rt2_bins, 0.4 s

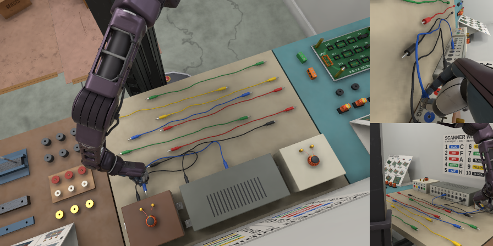R 84 -568 48, 33 -52 -79, 84 54 0, 1, tips 13 30 104, 13 50 106, 5 37 57, -8 35 50, -18 34 45. Base. Camera 299 -653 965, -12 34 -93, 98 21 -5

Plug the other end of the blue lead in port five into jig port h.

0 129 127 125 128 128 128 255 128 128 128 128 128 128 128 128 128 128 128 128 128 128 128 128 128 128
